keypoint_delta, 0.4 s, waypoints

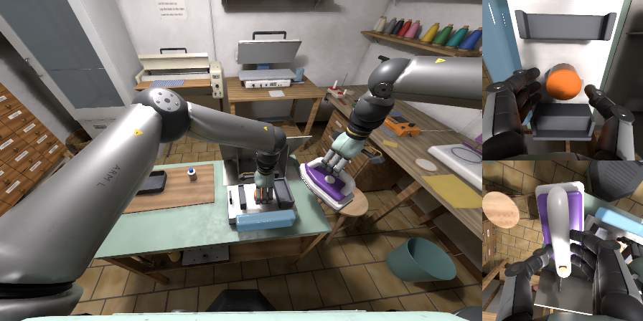R 332 427 381, 0 100 0, -86 0 -52, 22, tips 0 -22 145, 23 18 146, 0 18 146, -23 18 146. L 86 589 387, 0 100 0, -5 0 100, 71, tips 0 45 145, 23 -43 147, 0 -43 147, -23 -42 147. Base. Camera 705, 0 71 70, 100 0 0

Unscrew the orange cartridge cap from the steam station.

R499497500488500492514500508t500530486i500483493m500483492r500483493 L500500500562501472435500527t500500500i500500500m500500500r500500500 B500500500
